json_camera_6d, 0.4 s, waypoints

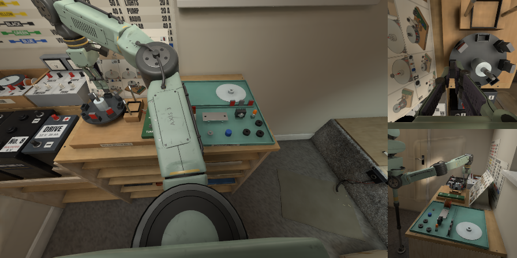R -383 -189 574, 0 62 78, 6 78 -62, 9. Base. Head -3 52. Camera 468, 0 -62 -78
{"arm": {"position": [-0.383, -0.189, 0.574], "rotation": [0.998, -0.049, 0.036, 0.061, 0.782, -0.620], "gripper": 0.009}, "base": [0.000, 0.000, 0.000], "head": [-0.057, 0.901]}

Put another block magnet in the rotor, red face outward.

{"arm": {"position": [-0.385, -0.176, 0.584], "rotation": [0.998, -0.045, 0.034, 0.056, 0.783, -0.619], "gripper": 0.000}, "base": [0.000, 0.001, 0.000], "head": [-0.055, 0.899]}
